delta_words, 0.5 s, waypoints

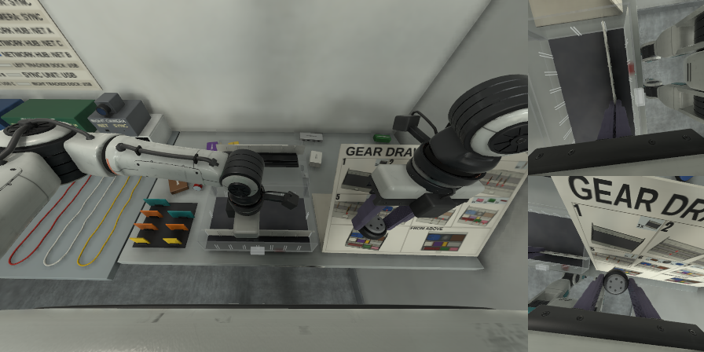R 234 360 154, 0 100 0, 100 0 0, 56. L -33 479 178, 0 100 0, -1 0 -100, 2. Base. Head 0 52. Camera 516, 0 79 62, 100 0 0

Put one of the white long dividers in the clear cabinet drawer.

R right 0 tipaway 0 close 7 L up 4 tipaway 0 close 2 B500500500 E501500
